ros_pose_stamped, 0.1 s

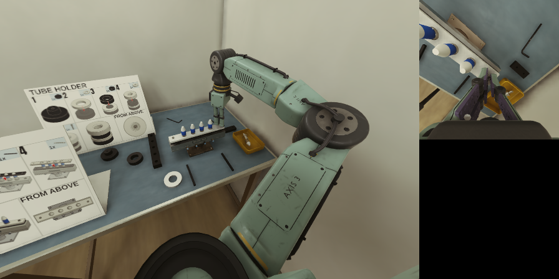R 722 -212 124, 0 0 -100, 74 -67 0, 4. Base. Head -16 43. Camera 235 -23 495, 70 -20 -68, -28 -96 0
pose: {position: {x: 0.7221, y: -0.2117, z: 0.1238}, orientation: {x: 0.915, y: 0.404, z: 0.000, w: 0.002}}
gripper: {position: 0.0042}
base: {forward: 0.0000, left: 0.0000, turn_left: 0.000}
head: {pan: -0.281, tilt: 0.749}

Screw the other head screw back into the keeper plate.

pose: {position: {x: 0.7210, y: -0.2121, z: 0.1228}, orientation: {x: 0.989, y: 0.145, z: 0.000, w: 0.002}}
gripper: {position: 0.0000}
